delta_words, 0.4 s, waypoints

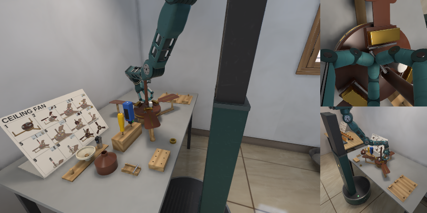R -92 400 989, 47 87 -17, 11 -25 -96, 3, tips 0 -9 135, 11 6 136, -7 4 136. Base. Camera 1249, -1 41 91, 100 3 0

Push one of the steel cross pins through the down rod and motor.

R near 8 tipaway 0 close 3t500506494i487492491m510494490 B500500500
